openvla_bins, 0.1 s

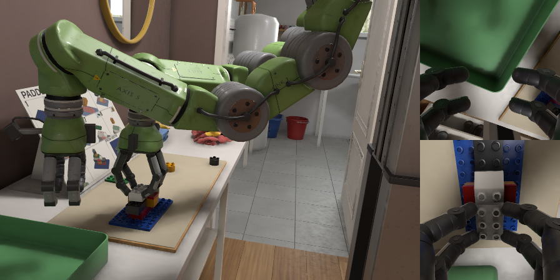R -159 109 893, -8 96 26, 97 13 -20, 25, tips 19 -21 146, 18 20 144, -18 20 145, -18 -21 146. L -248 103 686, -7 96 27, -21 -27 94, 42, tips 19 29 131, 18 -29 131, -18 -29 131, -18 29 131. Base. Camera 433, 6 -96 -26

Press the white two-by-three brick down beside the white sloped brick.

128 130 129 128 128 128 20 128 128 128 128 128 128 128 128 128 128 128 128 128 128 128 128 128 128 85 128 128 128 128 128 128 128 128 128 128 128 128 128 128 128
